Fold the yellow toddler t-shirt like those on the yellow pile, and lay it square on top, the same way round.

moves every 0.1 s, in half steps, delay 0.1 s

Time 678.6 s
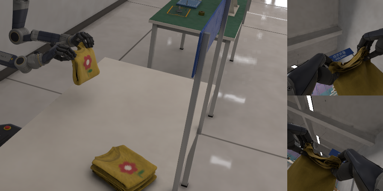C530 R437694665596527503527404501004t517540623i522559626m504559626r488552622l472554609e312716692 L449694694563528428482596521004t517458623i521439626m505440625r487445622l472444609e343716766

hold
hold
hold
hold
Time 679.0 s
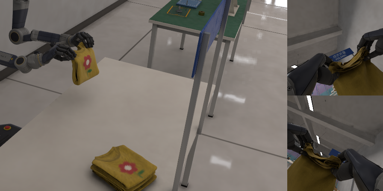C530 R437694665596527503527404501004t517540623i522559626m504559626r488552622l472554609e312716692 L449694694563528428482596521004t517458623i521439626m505440625r487445622l472444609e343716766

hold
hold
hold
hold
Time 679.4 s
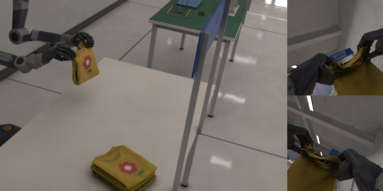C530 R437694665596527503527404501004t517540623i522559626m504559626r488552622l472554609e312716692 L449694694563528428482596521004t517458623i521439626m505440625r487445622l472444609e343716766

hold
hold
hold
hold
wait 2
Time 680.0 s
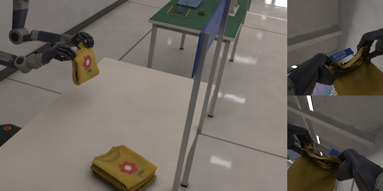C530 R437694665596527503527404501004t517540623i522559626m504559626r488552622l472554609e312716692 L449694694563528428482596521004t517458623i521439626m505440625r487445622l472444609e343716766

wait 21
B503499499
B510496496
L499500498 B518493492
B526491489
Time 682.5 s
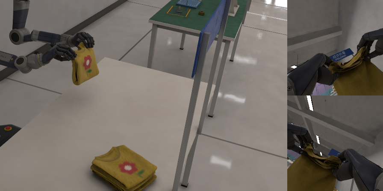C530 R438693661596526502526404501004t517540623i522559626m504559626r488552622l472554609e315716689 L451693690563528427482596521004t517458623i521439626m504440625r487445622l472444609e347716762

B532488486
B538485483
B544483481
B549482479
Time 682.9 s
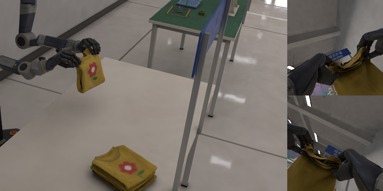C530 R447694641596527497527404499004t517540623i522559626m504559626r488552622l472554609e325716676 L461694670559528424483596522004t517458623i521439626m504440625r487445622l472444609e361716747

B552480477
B555479476
B557478475
B558477475
